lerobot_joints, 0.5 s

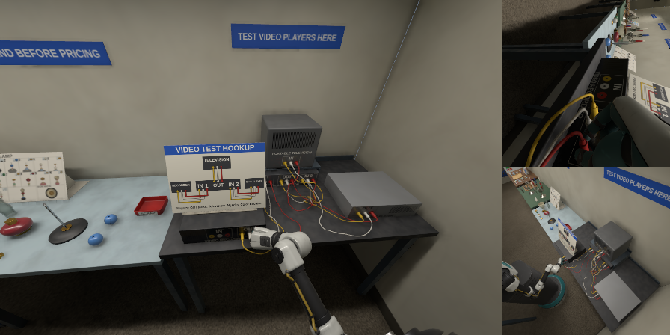R joints -5 12 118 36 -58 -86, 473 -225 44, 70 -21 -68, 29 96 0, 0, tips 14 37 124, 16 58 125, 6 45 63, -10 43 56, -22 42 51. Torso joints 367. Base. Head -21 32. Camera 86 -37 688, 77 -31 -56, -37 -93 1
{"j1.pos": -5.3, "j2.pos": 12.4, "j3.pos": 117.7, "j4.pos": 35.6, "j5.pos": -57.6, "j6.pos": -86.0, "grip.pos": 0, "thumb_x.pos": 13.9, "thumb_y.pos": 36.7, "thumb_z.pos": 124.3, "index_x.pos": 15.8, "index_y.pos": 57.6, "index_z.pos": 125.4, "middle_x.pos": 6.5, "middle_y.pos": 45.3, "middle_z.pos": 62.6, "ring_x.pos": -10.4, "ring_y.pos": 43.3, "ring_z.pos": 55.9, "little_x.pos": -21.7, "little_y.pos": 41.6, "little_z.pos": 51.1, "t1.pos": 367.5, "forward.pos": 0.0, "left.pos": 0.0, "turn_left.pos": 0.0, "pan.pos": -21.4, "tilt.pos": 32.3}

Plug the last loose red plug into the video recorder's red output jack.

{"j1.pos": -5.4, "j2.pos": 12.5, "j3.pos": 117.8, "j4.pos": 35.6, "j5.pos": -57.6, "j6.pos": -85.9, "grip.pos": 8, "thumb_x.pos": 13.7, "thumb_y.pos": 31.4, "thumb_z.pos": 124.6, "index_x.pos": 14.9, "index_y.pos": 61.9, "index_z.pos": 125.6, "middle_x.pos": 6.5, "middle_y.pos": 45.4, "middle_z.pos": 63.6, "ring_x.pos": -10.7, "ring_y.pos": 42.8, "ring_z.pos": 56.1, "little_x.pos": -21.3, "little_y.pos": 41.6, "little_z.pos": 51.2, "t1.pos": 367.5, "forward.pos": -0.1, "left.pos": 0.1, "turn_left.pos": 0.0, "pan.pos": -21.4, "tilt.pos": 32.4}
